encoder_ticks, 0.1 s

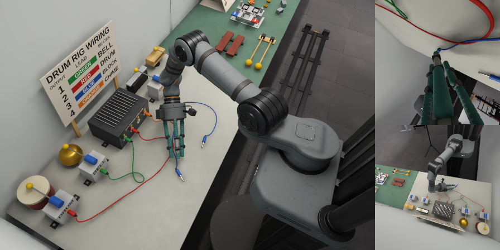R joints -7 28 78 84 -130 -81 123, 439 63 61, -48 64 -60, 36 -48 -80, 34. Torso joints 829. Base. Camera 223 520 980, 22 -53 -82, -89 -46 7
1974,2369,2939,3006,568,1129,3442,34,829,0,0,2048

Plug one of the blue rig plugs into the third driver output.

1978,2359,2947,2992,560,1118,3448,34,829,0,0,2048
